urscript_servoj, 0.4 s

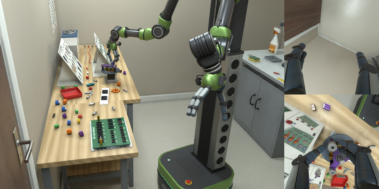R joints 51 14 75 -14 -54 -156, 397 -636 952, -2 6 -100, -34 94 6, 34, tips 0 -26 145, 12 25 147, -12 25 146. L joints 41 37 76 -30 -114 -46, 532 685 1181, 33 34 -88, -94 6 -33, 126, tips 0 75 145, 12 -74 147, -12 -74 147. Torso joints 840. Base. Camera 1099 1330 1654, -39 -81 -43, -90 43 1
servoj([0.8864, 0.2417, 1.3023, -0.2404, -0.9509, -2.7290]) # right
rq_move(186) # right
set_thumb([0.000, -0.026, 0.145]) # right
set_index([0.012, 0.025, 0.147]) # right
set_middle([-0.012, 0.025, 0.146]) # right
servoj([0.7152, 0.6381, 1.3323, -0.5233, -1.9852, -0.8024]) # left
rq_move(0) # left
set_thumb([0.000, 0.075, 0.145]) # left
set_index([0.012, -0.074, 0.147]) # left
set_middle([-0.012, -0.074, 0.147]) # left
set_torso([0.840])
set_base([0.000, 0.000, 0.0000])

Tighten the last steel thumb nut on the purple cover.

servoj([0.8885, 0.2407, 1.3040, -0.2306, -0.9496, -2.7432]) # right
rq_move(203) # right
set_thumb([0.000, -0.022, 0.145]) # right
set_index([0.012, 0.020, 0.147]) # right
set_middle([-0.012, 0.021, 0.146]) # right
set_base([0.000, 0.000, 0.0001])
